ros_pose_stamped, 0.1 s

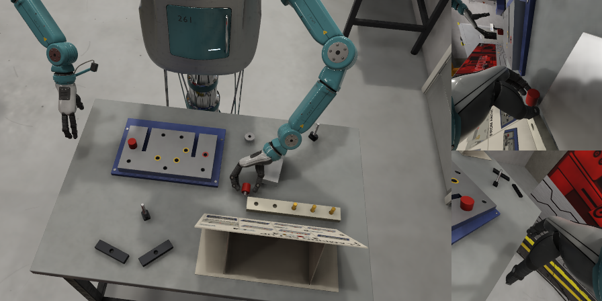R 349 -389 118, 0 0 -100, 100 0 0, 96, tips 15 -12 123, 21 106 124, 4 106 125. L 515 176 23, 64 -9 -76, 14 99 0, 41, tips 15 -19 125, 21 -74 126, 4 -75 125. Base. Camera 1126 83 1180, -54 1 -84, -3 100 4
right_pose: {position: {x: 0.3485, y: -0.3893, z: 0.1185}, orientation: {x: 0.707, y: 0.707, z: 0.000, w: 0.000}}
right_gripper: {position: 0.0960}
right_thumb: {thumb_x: 0.0150, thumb_y: -0.0119, thumb_z: 0.1231}
right_index: {index_x: 0.0212, index_y: 0.1056, index_z: 0.1243}
right_middle: {middle_x: 0.0040, middle_y: 0.1062, middle_z: 0.1253}
left_pose: {position: {x: 0.5153, y: 0.1760, z: 0.0232}, orientation: {x: 0.066, y: 0.937, z: -0.023, w: 0.343}}
left_gripper: {position: 0.0405}
left_thumb: {thumb_x: 0.0150, thumb_y: -0.0190, thumb_z: 0.1248}
left_index: {index_x: 0.0214, index_y: -0.0745, index_z: 0.1256}
left_middle: {middle_x: 0.0045, middle_y: -0.0746, middle_z: 0.1251}
base: {forward: 0.0000, left: 0.0000, turn_left: 0.000}

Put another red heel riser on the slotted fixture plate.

right_pose: {position: {x: 0.3487, y: -0.3893, z: 0.1182}, orientation: {x: 0.707, y: 0.707, z: 0.000, w: 0.000}}
left_pose: {position: {x: 0.5155, y: 0.1764, z: 0.0203}, orientation: {x: 0.066, y: 0.937, z: -0.023, w: 0.343}}
left_gripper: {position: 0.0402}
left_thumb: {thumb_x: 0.0148, thumb_y: -0.0190, thumb_z: 0.1248}
left_index: {index_x: 0.0214, index_y: -0.0744, index_z: 0.1256}
left_middle: {middle_x: 0.0044, middle_y: -0.0745, middle_z: 0.1252}
base: {forward: 0.0000, left: 0.0001, turn_left: 0.000}
